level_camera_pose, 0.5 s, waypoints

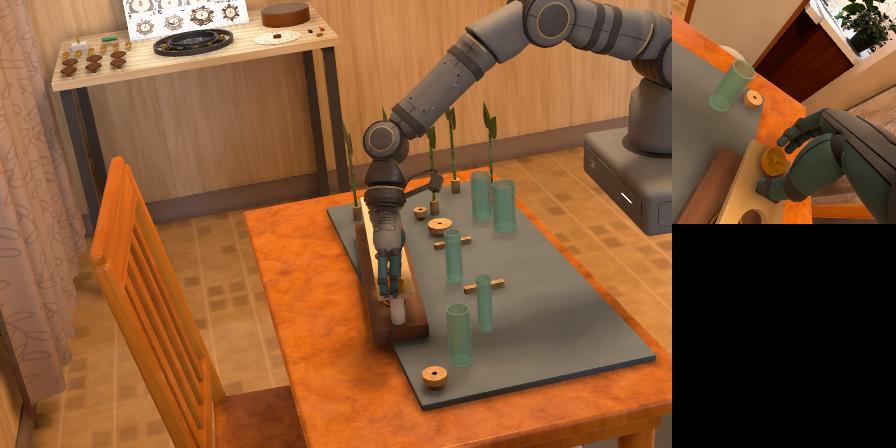R 10 733 1297, 0 100 0, -20 0 -98, 42, tips 13 12 105, 18 67 105, 4 68 105. Base. Camera 845, -5 43 90, 99 11 0
R503683574500600500480500402042t500500500i500500500m500500500 B500500500

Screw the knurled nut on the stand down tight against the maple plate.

R502684574500600500508500400035t500503500i500497500m500497500
